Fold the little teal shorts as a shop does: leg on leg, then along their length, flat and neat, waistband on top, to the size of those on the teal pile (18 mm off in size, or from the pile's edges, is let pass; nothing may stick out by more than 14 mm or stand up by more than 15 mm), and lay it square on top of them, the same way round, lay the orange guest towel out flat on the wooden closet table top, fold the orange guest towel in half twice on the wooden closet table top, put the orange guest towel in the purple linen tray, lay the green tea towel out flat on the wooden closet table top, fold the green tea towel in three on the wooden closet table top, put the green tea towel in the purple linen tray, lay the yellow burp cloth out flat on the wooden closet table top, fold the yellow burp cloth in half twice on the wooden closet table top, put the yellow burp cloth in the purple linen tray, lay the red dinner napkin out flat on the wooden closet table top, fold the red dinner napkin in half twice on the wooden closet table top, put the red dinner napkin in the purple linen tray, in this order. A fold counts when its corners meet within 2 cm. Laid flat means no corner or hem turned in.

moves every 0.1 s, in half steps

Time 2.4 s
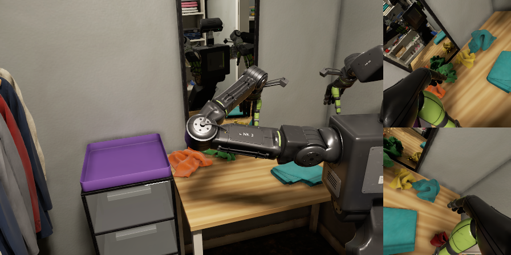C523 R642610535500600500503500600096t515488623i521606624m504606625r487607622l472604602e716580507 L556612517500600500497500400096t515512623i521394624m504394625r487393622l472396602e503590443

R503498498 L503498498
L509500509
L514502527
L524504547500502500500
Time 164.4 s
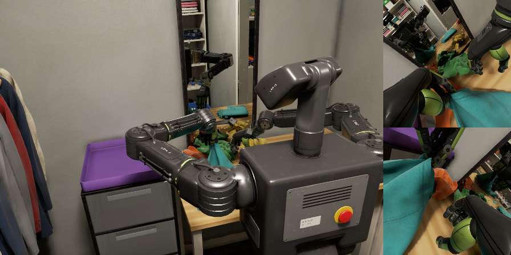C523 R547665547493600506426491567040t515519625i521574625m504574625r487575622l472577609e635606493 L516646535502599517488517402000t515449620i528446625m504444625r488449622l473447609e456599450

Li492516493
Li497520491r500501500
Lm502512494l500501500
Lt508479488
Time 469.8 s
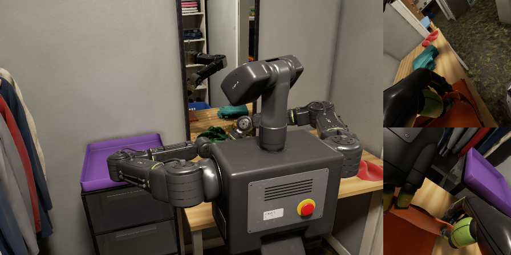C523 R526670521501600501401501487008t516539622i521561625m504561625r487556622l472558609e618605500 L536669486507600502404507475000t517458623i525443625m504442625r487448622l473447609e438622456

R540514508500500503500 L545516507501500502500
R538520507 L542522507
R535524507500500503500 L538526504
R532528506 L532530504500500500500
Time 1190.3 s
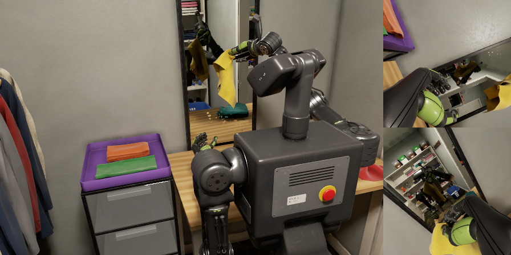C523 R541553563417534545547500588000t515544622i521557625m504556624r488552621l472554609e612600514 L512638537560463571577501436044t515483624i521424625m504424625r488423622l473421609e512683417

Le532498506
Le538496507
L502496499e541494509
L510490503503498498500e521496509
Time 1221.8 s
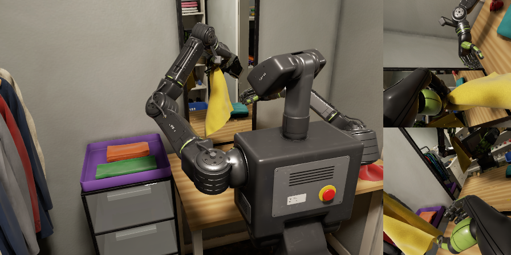C523 R554605559411534469467500595038t515522624i521574625m504575625r488574621l473576609e650628502 L524565548477576561409505460000t509447619i520452624m503441628r488453622l472451610e471581478

R472502478t500504499i500497500m500497500r500494500l500494500
R472502476t500504500i500496500m500495500r500496500l500496500
R475502476t500504500i500496500r500495500l500495500
R481502481t500503500i500495500m500495500
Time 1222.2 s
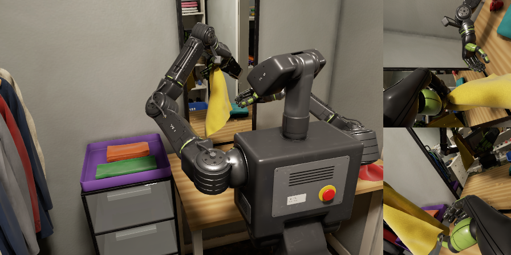C523 R549606555411534469467500595029t515525624i521570625m504569625r488568621l473570609e649629502 L524565548477576561409505460000t509447619i520452624m503441628r488453622l472451610e471581478

R486502488t499500500i500499500m500499500
R492500493t500505499i500497500m500498500
Rt500502500m500498500
Rt501505499i500497499m500498499
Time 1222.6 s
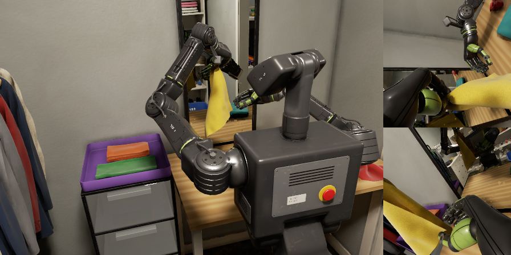C523 R547607553411534469467500595022t515529624i521566625m504567625r488566621l473568609e648630502 L524565548477576561409505460000t509447619i520452624m503441628r488453622l472451610e471581478

Rt500498501i500501500m499500500
Rt500504499i500497499m500498499
Rt501509498i500495499m500497499
Rt500499500i500501500m500501500
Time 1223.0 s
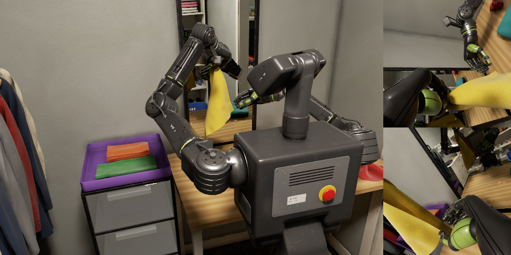C523 R547606553411534469467500595016t515533623i521563624m504564624r488566621l473568609e648630502 L524565548477576561409505460000t509447619i520452624m503441628r488453622l472451610e471581478

Ri500502501m500501501
hold
R498498497
R492500493
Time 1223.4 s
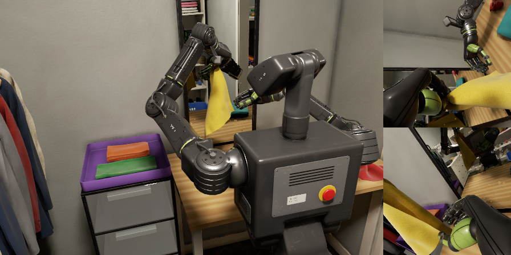C523 R547606553411534469467500595022t515529624i521565625m504566625r488566621l473568609e648630502 L524565548477576561409505460000t509447619i520452624m503441628r488453622l472451610e471581478

R486502491
R479506488
R473506487
R473506487e491500504
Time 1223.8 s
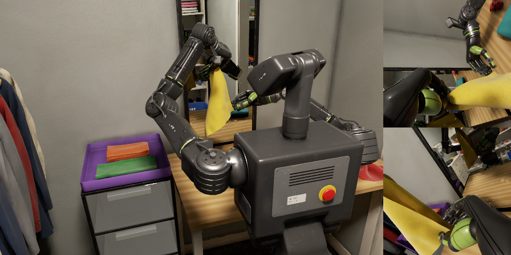C523 R543608551411534469467500595022t515529624i521565625m504565625r488566621l473568609e647630503 L524565548477576561409505460000t509447619i520452624m503441628r488453622l472451610e471581478

R477506489
R483506490
R486504491
R487502489
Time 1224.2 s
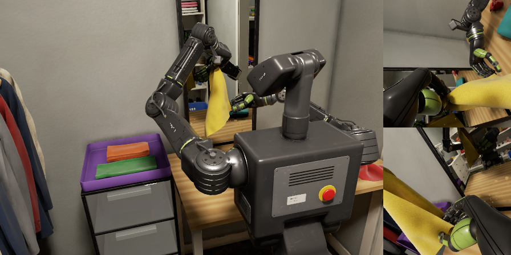C523 R539610550411534469467500595022t515529624i521565625m504565625r488566621l473568609e645631503 L524565548477576561409505460000t509447619i520452624m503441628r488453622l472451610e471581478

R489500491
hold
R498498497
Ri500499500m500499500r500499500l500498500
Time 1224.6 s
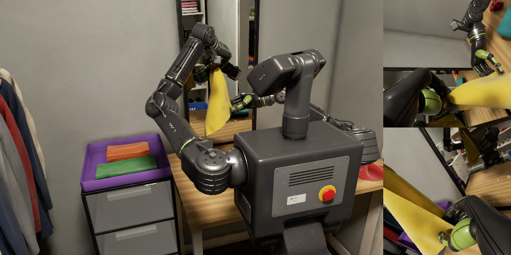C523 R537610549411534469467500595022t515529624i521565625m504565625r488566621l473568609e645631503 L524565548477576561409505460000t509447619i520452624m503441628r488453622l472451610e471581478

Rt500503500r500494500l500494500
Rt501508498i500496499m500497499
Rt500504500i500498500m500499500r500495500l500496500
Rt501508498i500495499m500497499l500498500
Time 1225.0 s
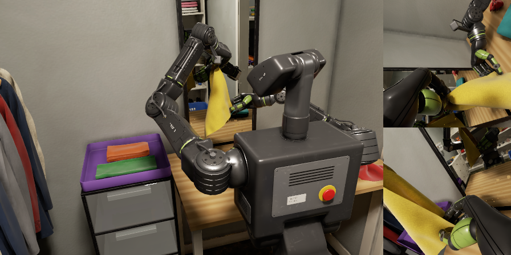C523 R537610549411534469467500595014t516534623i521562625m504563625r488560621l472562609e645631503 L524565548477576561409505460000t509447619i520452624m503441628r488453622l472451610e471581478

Rt499497501i500501500m500500501r500501500l500500499
Rt500503499i500498499m500498499r500498500l500499500
Rt500508498i500496499m500497499l500498500
Rt501513495i500493498m500496498
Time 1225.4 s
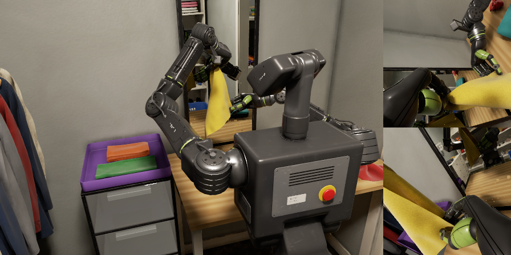C523 R537610549411534469467500595008t516537623i521560624m504561624r488558622l472561609e645631503 L524565548477576561409505460000t509447619i520452624m503441628r488453622l472451610e471581478

Rt501511496m500497499
Rt501506498i500496499m500497500r500499500l500499500
Rl500499500
Rr500499500
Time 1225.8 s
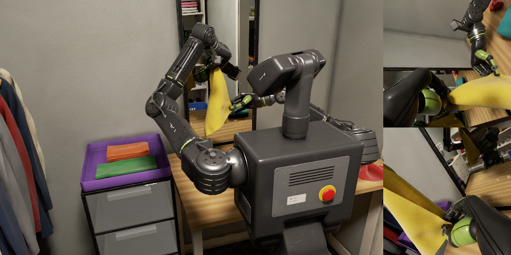C523 R537610549411534469467500595000t516544621i521557624m504558624r488557622l473559609e645631503 L524565548477576561409505460000t509447619i520452624m503441628r488453622l472451610e471581478

Rt500506498i499495499m500498499r500498500l500498500
Rm500498499
hold
Rt501507498m500497500r500499500l500499500
Ri500494498l500499500
Rr500499500
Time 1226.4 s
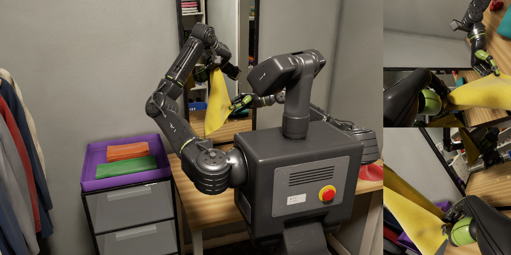C523 R537610549411534469467500595000t516544622i521557624m504556625r488554622l472556609e645631503 L524565548477576561409505460000t509447619i520452624m503441628r488453622l472451610e471581478

Rt501508497i500493498m500497499r500498500l500498500
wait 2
Rt501509497
Ri499493498m500497499
hold
Ri500492497r500499500l500499500
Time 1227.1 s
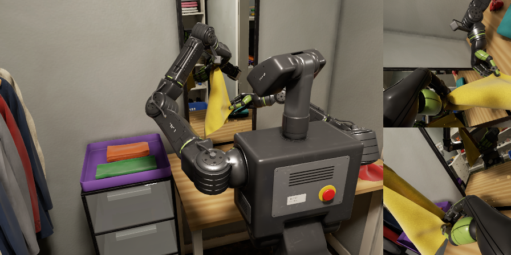C523 R537610549411534469467500595000t516544622i520557625m504555624r488553622l472555609e645631503 L524565548477576561409505460000t509447619i520452624m503441628r488453622l472451610e471581478

Rt501510496i500491497m501497499
hold
Rr500499500l500499500
Rm500497499
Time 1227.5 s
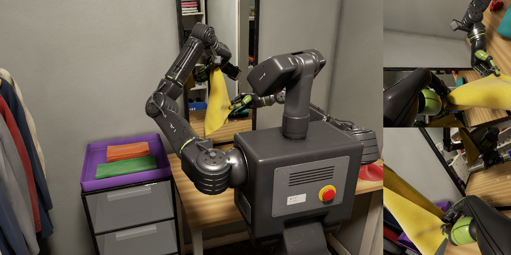C523 R537610549411534469467500595000t516543622i521556625m504555625r488552622l472554609e645631503 L524565548477576561409505460000t509447619i520452624m503441628r488453622l472451610e471581478

hold
hold
L498500497502500499500
R503498500505502496500 L493502498501496494500
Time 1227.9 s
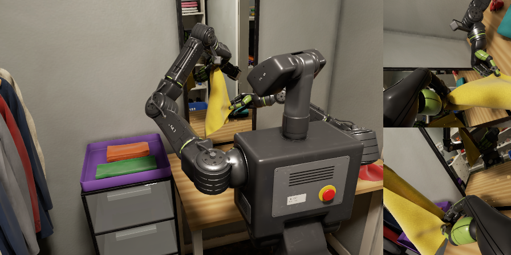C523 R538610549411534470468500595000t516543622i521556625m504555625r488551622l472553609e645631503 L523566548478576561409506459000t509447619i520452624m503441628r488453622l472451610e471582478

R507496502511504492500 L486504498502492489500
R512494503519506486500 L480510497504488485500
R515492504523508481500 L473516497503484480500
R516490505525508479500 L472518498503482478500
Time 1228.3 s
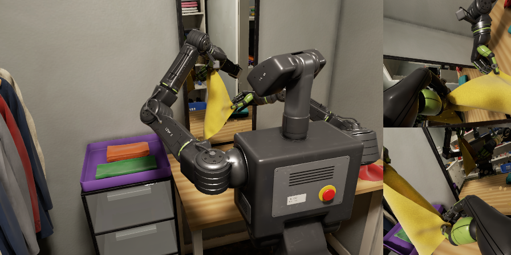C523 R541610551415548480472490595000t516543622i521556625m504555625r488551622l472553609e647628504 L519568548481577561415518451000t509448619i520451624m503441628r488453622l472451610e466587477

R515488507525508479500 L474518499505482476500
R514490505525508479500 L476520501505482476500
R514488505526508481500 L476522501503482478500
R512488506526508481500 L477522499503482478500
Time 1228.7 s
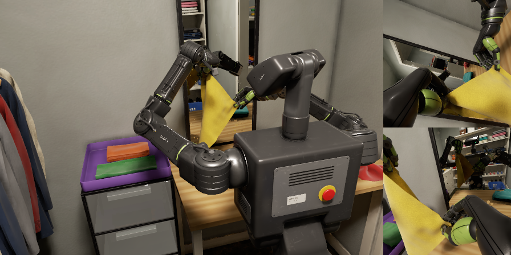C523 R544608554422562495475476594000t516543622i521556625m504555625r488551622l472553609e648623504 L514573548486578561427533441000t509448619i520451624m503441628r488453622l472451610e460595474

R511486505525508479500 L480522497503482478500
R509486506525508479500 L482524499503482478500
R508486504525508479500 L480524500503482478500
R507486502525508479500 L481526501503482478500
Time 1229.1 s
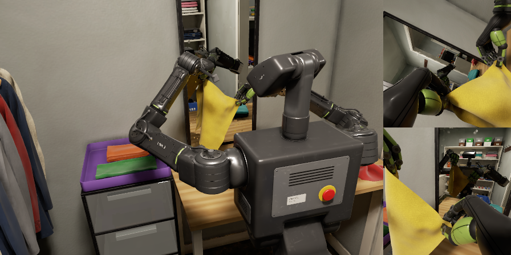C523 R546606556432573512476463589000t516543622i521556625m504555625r488551622l472553609e648619505 L510579549491578561442546433000t509448619i520451624m503441628r488453622l472451610e456602471

R507486502526508481500e494490505 L481528501505482476500e480534483
R507484502526508481500e496478505 L483528500506482478500
R505484504525508479500 L484528499505482479500
R502482503525508479500 L487528499503482478500
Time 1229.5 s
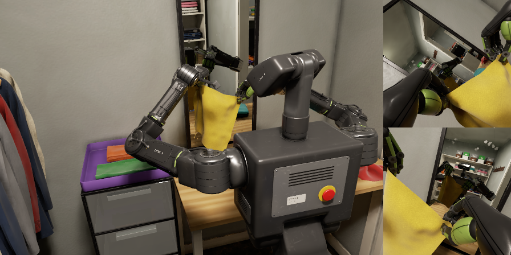C523 R548603558445578530474450583000t516543622i521556625m504555625r488551622l472553609e648614506 L506585549496577563460557428000t509448619i520451624m503441628r488453622l472451610e452610467

R500484503525508479500 L487528499503482478500
R500484503526508481500 L488530501503482478500
R498484501526508481500 L488530501503482478500
R500484503525508479500 L490530503503482478500
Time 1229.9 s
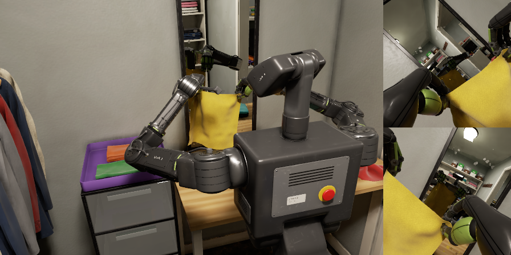C523 R548600559459578548471439574000t516543622i521556625m504554625r488551622l472553609e645611508 L504592550501576565480564426000t509448619i520452624m503441628r488453622l472451610e451618465

R500484503525508479500 L491530501503482478500
R500486500521506485500 L496526501504486482500
R502490499515504489500 L498518501503490488500
R502492499508502494500 L500508500501494494500
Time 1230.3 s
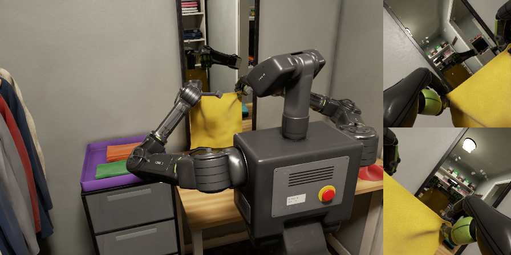C523 R548598561469574559467433566000t516543622i521556625m504554625r488551622l472553609e643609509 L503597551504574567495567426000t509448619i520452624m503441628r488453622l472451610e452625463

R502496499
hold
L500498497500500500500
hold
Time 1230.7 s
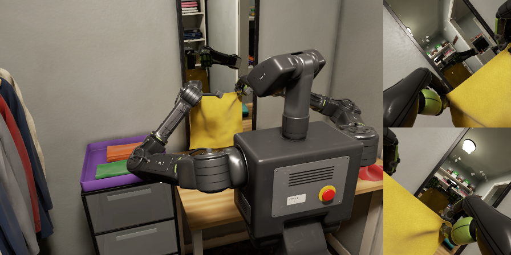C523 R549598561470574560467433566000t516543622i521556625m504554625r488551622l472553609e642609509 L502598551503574567496567426000t509448619i520452624m503441628r488453622l472451610e452626463

hold
R503498498 L502496499
hold
L503498498
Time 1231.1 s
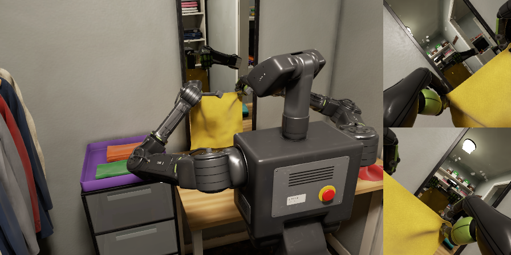C523 R549598561469574560467433566000t516543622i521556625m504554625r488551622l472553609e643609509 L503598551503574567496567426000t509448619i520452624m503441628r488453622l472451610e452626464

hold
hold
hold
hold
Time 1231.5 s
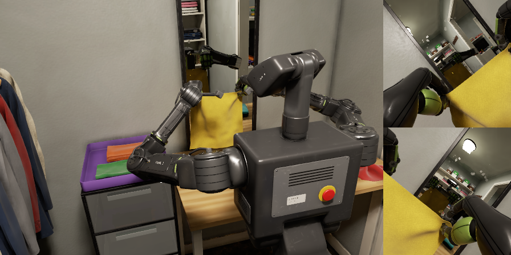C523 R549598561469574560467433566000t516543622i521556625m504554625r488551622l472553609e643609509 L503598551503574567496567426000t509448619i520452624m503441628r488453622l472451610e452626464

hold
hold
hold
hold
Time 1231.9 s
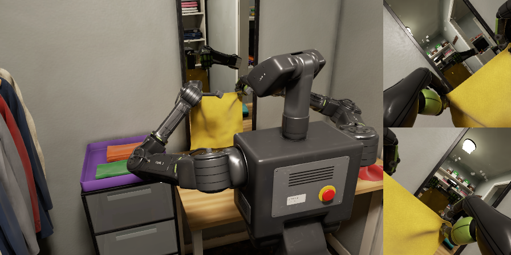C523 R549598561469574560467433566000t516543622i521556625m504554625r488551622l472553609e643609509 L503598551503574567496567426000t509448619i520452624m503441628r488453622l472451610e452626464

hold
hold
hold
hold
hold
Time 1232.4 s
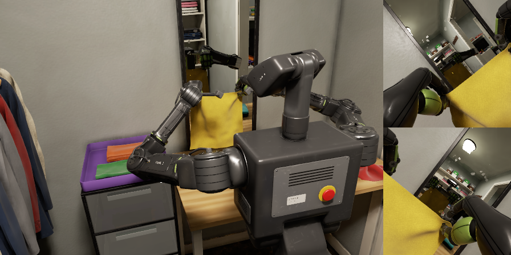C523 R549598561469574560467433566000t516543622i521556625m504554625r488551622l472553609e643609509 L503598551503574567496567426000t509448619i520452624m503441628r488453622l472451610e452626464

hold
hold
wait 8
L502498499
R502498499 L501498502 B499500500
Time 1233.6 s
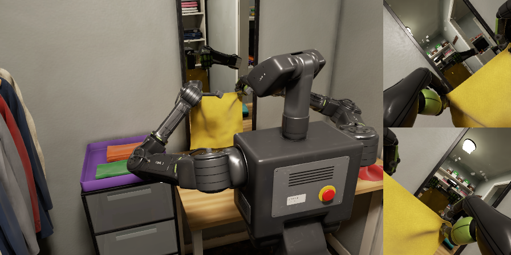C523 R549598561469574560467433566000t516543622i521556625m504554625r488551622l472553609e643609509 L503598551503574567496567426000t509448619i520452624m503441628r488453622l472451610e452626464

R501498502 L502498503 B498501500
R502498506 L502496503 B497501500
R500496507 L501496504 B495501500
R501496509 L500498510 B494501501
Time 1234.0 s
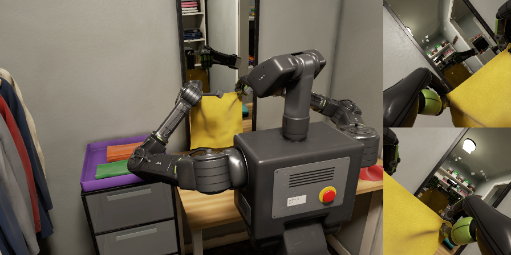C523 R549598561470574560466433566000t516543622i521556625m504554625r488551622l472553609e642609508 L503598551503574567496567426000t509448619i520452624m503441628r488453622l472451610e453626463

R503496510 L501498512 B493502501
R502498513 L501496514 B491502500
R500498517 L501498519 B490502500
R501498519 L501498519 B490502501
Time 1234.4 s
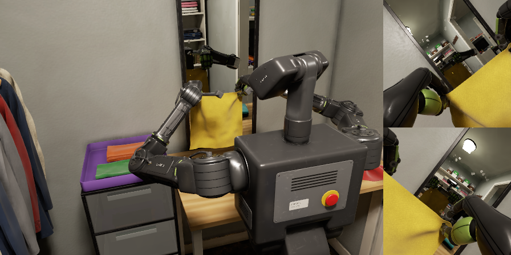C523 R549598561469574560466433566000t516543622i521556625m504554625r488551622l472553609e642609504 L503598551503574567496567426000t509448619i520452624m503441628r488453622l472451610e454625461

R503496520 L503498520 B489502501
R502498523500502500500e494494502 L502498523 B487502501
R502496523e492492503 L503496525 B486502500
R503496525e494498502 L502496526 B486503501
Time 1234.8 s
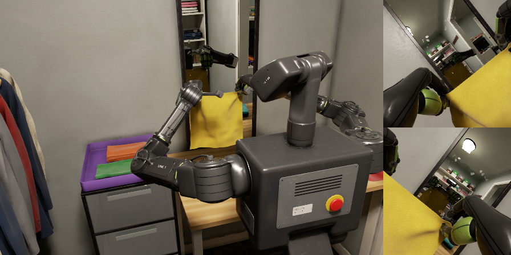C523 R549598561470574560467433566000t516543622i521556625m504554625r488551622l472553609e641608499 L503598551503574567496567426000t509448619i520452624m503441628r488453622l472451610e457624458

R503500528e494502502 L503498528 B485503501
R500496530 L501494529 B485503501
R500500530 L501500529 B484503500
R502498530 L501498532 B484503501
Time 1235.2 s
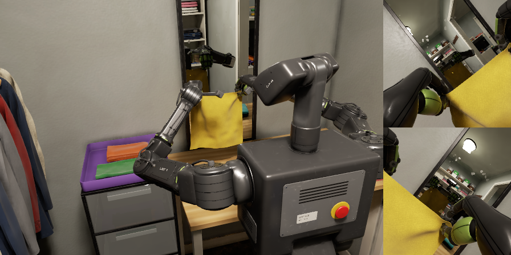C523 R549598561470574559466433567000t516543622i521556625m504554625r488551622l472553609e639608493 L503598551503574567496567426000t509448619i520452624m503441628r488453622l472451610e460623454

R504498529 L501496532502502499500 B484503501
R502496530 L502496530 B483504501
R501496532 L504498532 B483504501
R501496529 L501498532 B483503501
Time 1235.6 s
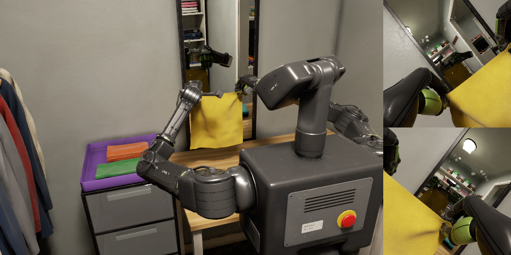C523 R548598561469574559466433566000t516543622i521556625m504554625r488551622l472553609e637608487 L503598551504574567496567426000t509448619i520452624m503441628r488453622l472451610e463622449

R502498530 L501496532 B483503501
R504498532 L502498530 B484503501
R502496530 L503498528 B484503501
R501498529500502500500 L500498530 B484503501
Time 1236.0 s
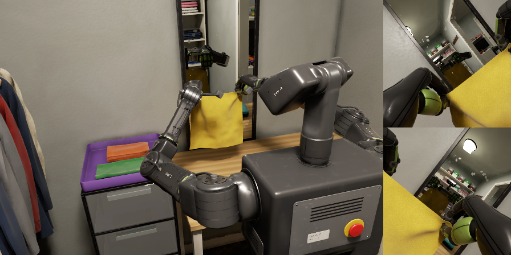C523 R549598561469575559466433566000t516543622i521556625m504554625r488551622l472553609e634607481 L503598551503574567496567426000t509448619i520452624m503441628r488453622l472451610e467620445

R502498526 L501496529 B485503501
R501496524 L502496526 B486503501
R502498526 L502498526 B486503500
R503498525 L502498523 B487503500
